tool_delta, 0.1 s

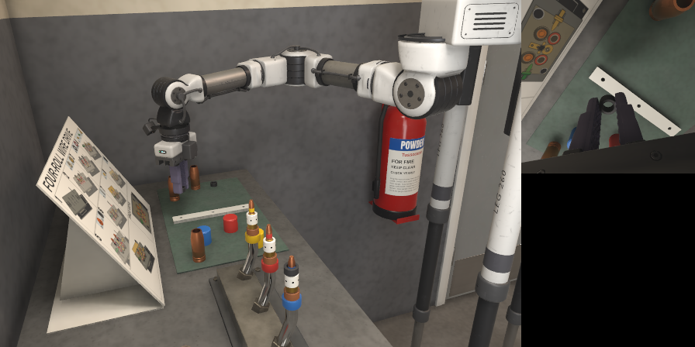R -204 403 913, 0 100 1, 35 -1 94, 18. Base. Camera 494, -1 38 92, 100 3 0

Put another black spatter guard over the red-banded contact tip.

R462467478500499500492 B500500500
